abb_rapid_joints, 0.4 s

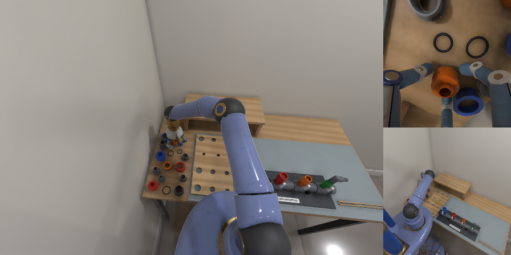R joints -9 72 40 75 -53 51 -23, 531 300 26, 1 1 -100, 7 100 1, 47, tips 0 -32 146, 27 14 146, -28 15 146. Torso joints 585. Base. Camera 15 158 843, 61 6 -79, 10 -100 0
MoveAbsJ [-9.1,72.2,40.4,75.4,-52.6,50.8,-23.3], vmax, fine, tool0;
g_MoveTo 46.9;
Set_thumb [0.0,-32.4,146.4];
Set_index [26.6,14.5,146.0];
Set_middle [-27.6,15.5,145.9];
Set_torso [585.2];
Set_base [0.0,0.0,0.0];

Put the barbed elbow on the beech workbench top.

MoveAbsJ [-8.6,70.5,41.0,76.5,-51.9,51.6,-23.5], vmax, fine, tool0;
g_MoveTo 50.5;
Set_thumb [0.0,-32.9,146.9];
Set_index [28.5,15.9,146.8];
Set_middle [-28.4,16.3,146.5];
Set_base [0.0,0.1,0.0];
